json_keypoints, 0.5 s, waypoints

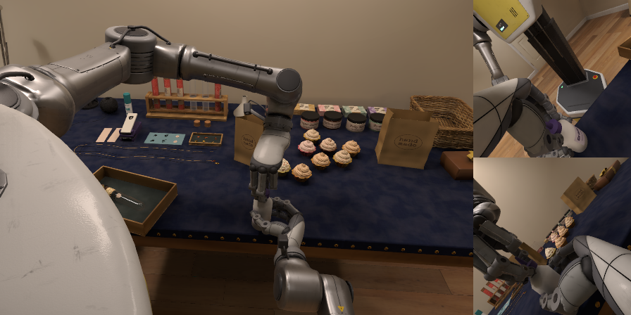R 566 213 57, 4 100 -8, 100 -4 -1, 39, tips 14 21 134, 26 76 135, 7 77 136, -11 77 131. L 560 219 108, -1 -6 -100, 87 49 -4, 22, tips 15 -26 133, 24 -63 135, 6 -67 137, -11 -47 60. Camera 78 -228 631, 56 62 -55, 75 -66 2
{"right": {"points": [562.0, 93.3, 66.7, 537.0, 213.9, 56.7, 595.8, 211.7, 56.4], "thumb": [13.8, 21.2, 133.9], "index": [25.6, 75.9, 135.2], "middle": [7.2, 76.6, 135.7], "ring": [-10.8, 76.7, 130.8]}, "left": {"points": [560.8, 227.0, 228.2, 578.2, 229.8, 107.7, 541.2, 209.0, 109.3], "thumb": [14.6, -26.2, 133.5], "index": [24.1, -63.0, 135.2], "middle": [6.2, -66.6, 137.0], "ring": [-10.7, -47.0, 60.1]}}

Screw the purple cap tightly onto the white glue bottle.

{"right": {"points": [562.2, 93.6, 67.8, 544.0, 213.8, 57.2, 588.0, 212.4, 56.9], "thumb": [13.6, 55.3, 124.1], "index": [23.6, 57.8, 130.3], "middle": [6.1, 68.8, 133.0], "ring": [-11.0, 71.6, 129.9]}, "left": {"points": [560.5, 226.6, 228.1, 591.7, 237.6, 107.0, 527.8, 201.0, 109.6], "thumb": [13.1, -13.9, 134.4], "index": [24.7, -84.9, 135.2], "middle": [6.7, -83.6, 135.8], "ring": [-10.7, -43.3, 69.6]}}
